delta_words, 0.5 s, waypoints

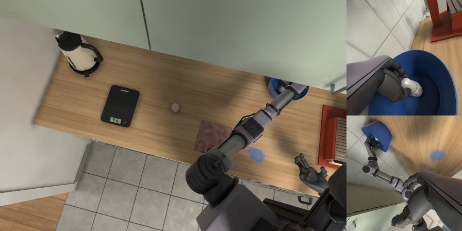R 571 935 31, -46 -71 53, -47 70 53, 80, tips 15 -1 124, 25 94 125, 5 94 125, -11 40 66, -27 38 59. L 619 1111 453, 0 100 0, -90 0 -44, 21, tips 15 -28 124, 22 -66 125, 5 -63 125, -12 -43 56, -28 -40 51. Base. Camera 2094, 0 97 24, 100 0 0

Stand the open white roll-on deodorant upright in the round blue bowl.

R away 1 open 1t500500500i500500500r500500500l500500500 L left 1 up 1 tipaway 0 open 18t500510499i501488500m500487500r500502504l500501504 B500500500
